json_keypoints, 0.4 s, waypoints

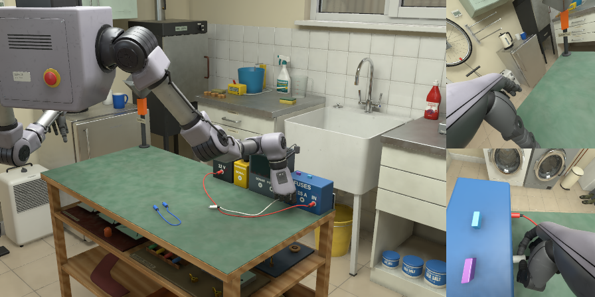R 443 -595 33, 50 5 -87, -76 -45 -47, 0, tips 10 36 108, 21 54 110, 5 45 63, -12 43 56, -28 41 51. L 499 330 187, 11 -13 -99, -83 -56 -2, 96, tips 15 12 123, 26 -105 124, 5 -106 125, -16 -106 122, -40 -102 103. Base. Camera -1111 -763 741, 92 24 -32, 25 -97 0
{"right": {"points": [383.2, -600.4, 136.8, 450.7, -590.2, 37.6, 435.4, -599.1, 28.3], "thumb": [10.2, 36.0, 107.9], "index": [21.5, 54.2, 110.3], "middle": [5.0, 44.7, 63.0], "ring": [-11.7, 42.6, 56.0], "little": [-27.8, 40.6, 50.8]}, "left": {"points": [485.4, 345.8, 305.7, 450.8, 297.7, 186.4, 546.5, 363.1, 188.6], "thumb": [15.0, 12.0, 123.1], "index": [25.9, -105.4, 124.4], "middle": [5.0, -106.2, 125.3], "ring": [-16.1, -106.3, 121.7], "little": [-39.7, -102.0, 103.2]}, "base": [0.0, 0.0, 0.000]}

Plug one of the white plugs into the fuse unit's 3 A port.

{"right": {"points": [397.0, -607.5, 141.8, 464.8, -597.6, 42.8, 449.5, -606.6, 33.4], "thumb": [18.3, 53.3, 98.3], "index": [20.5, 36.4, 97.8], "middle": [5.0, 44.2, 63.7], "ring": [-11.6, 42.6, 55.9], "little": [-27.7, 40.7, 50.9]}, "left": {"points": [487.2, 344.9, 306.3, 452.7, 296.7, 186.9, 548.5, 362.1, 189.2]}, "base": [0.1, -0.2, 0.000]}
